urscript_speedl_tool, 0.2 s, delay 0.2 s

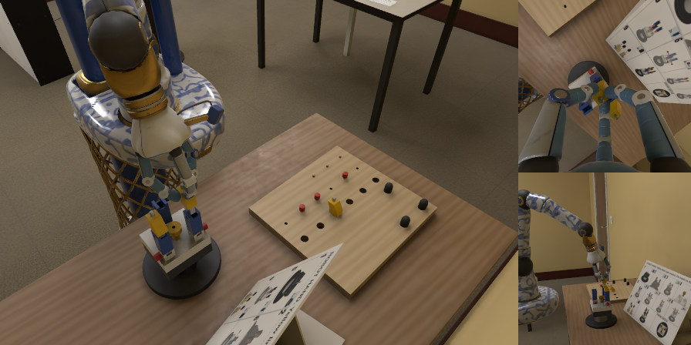R -132 478 435, 23 95 -21, -38 -11 -92, 13, tips 0 -18 147, 8 4 143, -14 8 147. Base. Camera 704, -1 71 71, 100 2 0

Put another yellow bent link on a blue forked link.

speedl(in_tool([-0.007, -0.003, 0.023, 0.00, 0.00, 0.00]), a=5)
rq_move(255)
set_thumb([0.000, 0.007, -0.007])
set_index([0.000, 0.000, 0.000])
set_middle([0.000, 0.000, 0.000])
set_base([0.000, 0.000, 0.00])
